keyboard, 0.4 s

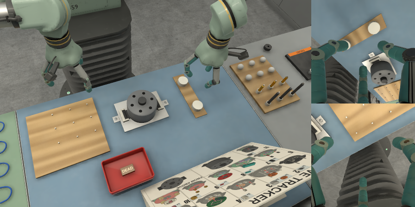R -209 571 422, 0 100 0, -79 0 61, 116, tips 0 -66 147, 57 33 147, -57 33 147. L 202 571 455, 0 100 0, 38 0 -93, 62, tips 0 39 147, 34 -19 146, -33 -19 146. Base. Camera 721, 7 86 51, 100 -8 0

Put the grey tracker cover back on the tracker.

L> a2 s1
